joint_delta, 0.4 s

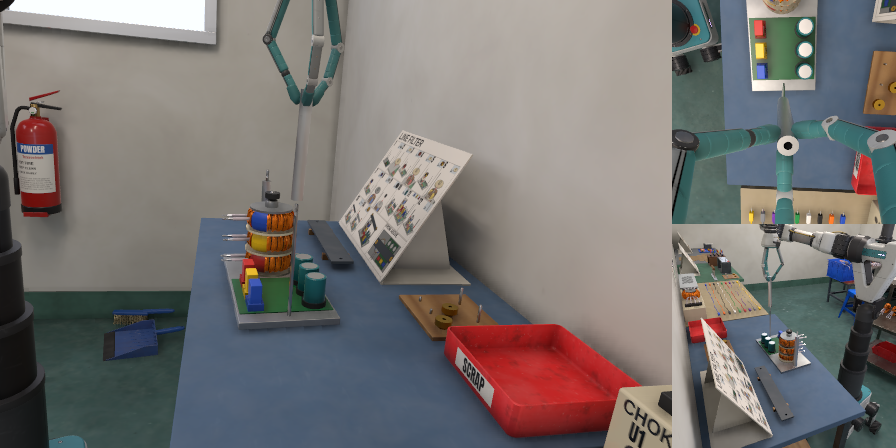R joints 109 69 -87 107 -78 107 -96, 424 -314 349, 0 0 -100, 71 -70 0, 11, tips 0 -9 198, 12 7 199, -10 6 198. Torso joints 412. Base. Camera 97 -971 373, 50 82 -27, 86 -50 9

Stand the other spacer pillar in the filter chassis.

R491506498506493491498504t501517494i472485486m525489489
